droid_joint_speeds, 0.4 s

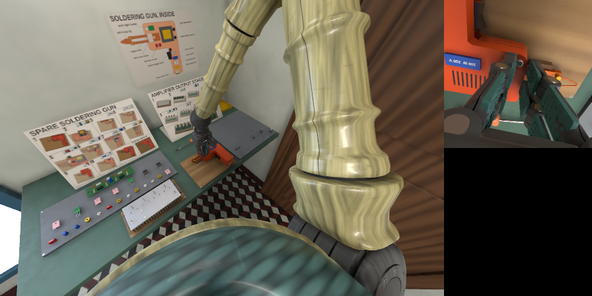R joints 140 12 13 124 -60 -20 50, 632 -178 872, 13 1 -99, -16 99 -1, 16. Torso joints 606. Base. Head -27 47. Camera 121 -36 1454, 61 -30 -73, -45 -89 0

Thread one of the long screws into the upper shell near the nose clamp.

[-0.21, 0.62, 0.45, -0.04, -0.29, -0.51, -1.85, 0.86, -0.001, 0.000, 0.000, 0.000, 0.00, 0.00]
